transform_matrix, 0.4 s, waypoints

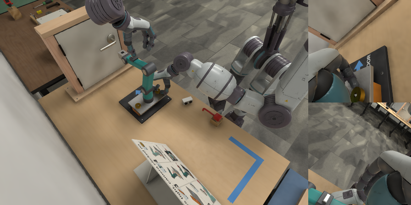R 579 -97 1112, 0 0 -100, -93 -37 0, 46, tips 21 25 153, 29 91 155, 6 91 155. L 515 -107 789, 25 21 -95, -74 67 -5, 15, tips 24 -33 133, 26 -81 135, 9 -55 93. Base. Camera 736 520 1577, -18 -58 -80, -93 38 -6
right matrix: 0.373 -0.928 -0.003 0.579 -0.928 -0.373 0.002 -0.097 -0.003 0.003 -1.000 1.112; gripper: 0.046; thumb: 0.021 0.025 0.153; index: 0.029 0.091 0.155; middle: 0.006 0.091 0.155
left matrix: -0.620 -0.745 0.248 0.515 -0.716 0.666 0.211 -0.107 -0.322 -0.046 -0.946 0.789; gripper: 0.015; thumb: 0.024 -0.033 0.133; index: 0.026 -0.081 0.135; middle: 0.009 -0.055 0.093
base: 0.000 0.000 0.000

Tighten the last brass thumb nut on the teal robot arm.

right matrix: 0.363 -0.932 0.000 0.579 -0.932 -0.363 0.003 -0.097 -0.003 -0.001 -1.000 1.112; thumb: 0.022 0.025 0.154; index: 0.030 0.091 0.155; middle: 0.006 0.092 0.155
left matrix: -0.821 -0.483 0.305 0.517 -0.469 0.875 0.122 -0.109 -0.326 -0.043 -0.944 0.787; gripper: 0.000; thumb: 0.026 -0.048 0.127; index: 0.029 -0.064 0.128; middle: 0.009 -0.054 0.087
